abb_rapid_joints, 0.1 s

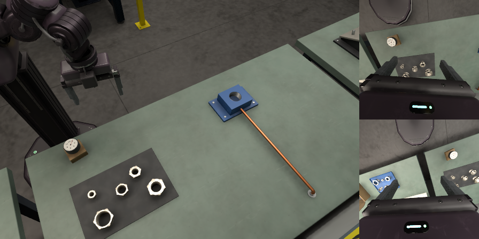R joints 147 8 -102 94 -84 56 173, 377 22 1195, 0 0 -100, 0 100 0, 110. L joints 10 139 0 119 -72 47 122, 358 391 1119, 0 0 -100, 0 100 0, 110. Torso joints 700. Base. Camera 838 481 1642, -53 16 -83, 29 96 0
T_ROB_R: MoveAbsJ [146.9,7.8,-102.4,93.9,-83.7,55.8,172.8], vmax, fine, tool0;
T_ROB_R: g_MoveTo 110.0;
T_ROB_L: MoveAbsJ [9.6,138.9,-0.1,118.7,-71.8,47.0,122.3], vmax, fine, tool0;
T_ROB_L: g_MoveTo 110.0;
Set_torso [699.7];
Set_base [0.0,0.0,0.0];

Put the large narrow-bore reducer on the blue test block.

T_ROB_R: MoveAbsJ [147.2,7.7,-102.0,94.0,-83.9,55.9,173.1], vmax, fine, tool0;
T_ROB_L: MoveAbsJ [10.3,138.8,-0.6,119.0,-72.0,47.0,122.0], vmax, fine, tool0;
Set_base [-15.2,14.0,-3.2];
